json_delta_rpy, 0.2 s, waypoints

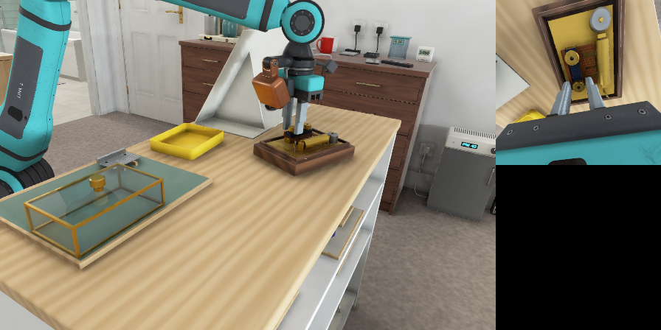R 806 201 72, 1 0 -100, 91 -42 1, 27. Camera 1044 -549 334, -38 82 -42, 90 44 5

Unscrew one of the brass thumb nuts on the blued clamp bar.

{"arm": {"position": {"x": 0.7, "y": -0.1, "z": -0.6}, "rotation": {"roll": 0.0, "pitch": 0.5, "yaw": -26.5}}}
